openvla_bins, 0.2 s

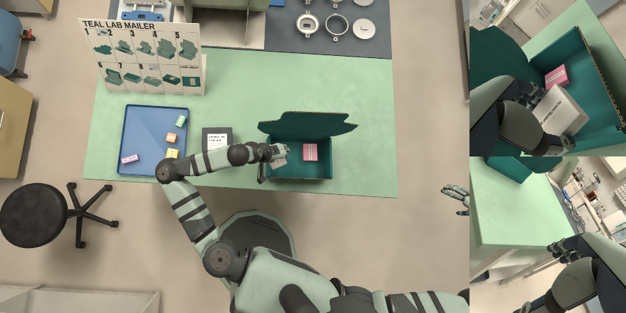R 782 163 969, -11 3 99, -55 -84 -3, 81, tips 12 -10 103, 18 88 105, 3 90 106, -11 90 102. L 152 10 1000, 4 26 97, -93 36 -6, 54, tips 12 -9 104, 17 -78 107, 4 -74 105, -10 -75 102. Base. Camera 1964, 1 -18 -98

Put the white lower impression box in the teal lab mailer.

128 128 128 128 128 128 255 128 128 128 128 128 128 128 128 128 128 128 128 161 118 148 136 130 156 125 128 128 128 128 128 128 128 128 128 128 128 128 128 128 128
